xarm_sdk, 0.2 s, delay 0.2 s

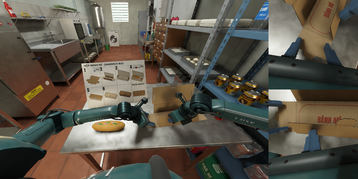R 442 -117 864, 24 25 -94, 60 -80 -6, 0. L 443 -3 837, 40 -58 -71, -82 -57 0, 62. Base. Camera 111 19 1299, 78 17 -60, 21 -98 0
right.set_servo_cartesian([442.0, -116.8, 863.5, -176.2, -20.1, 35.9])
right.set_gripper_position(0)
left.set_servo_cartesian([443.0, -2.6, 836.9, -179.9, -44.7, -55.4])
left.set_gripper_position(481)
base.move(0.0, 0.0, 0.0)

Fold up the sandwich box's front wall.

right.set_servo_cartesian([415.9, -114.0, 884.4, -170.2, -12.9, 32.1])
left.set_servo_cartesian([441.5, -2.3, 816.2, -180.2, -42.2, -55.7])
left.set_gripper_position(483)
base.move(0.0, 0.2, 0.0)
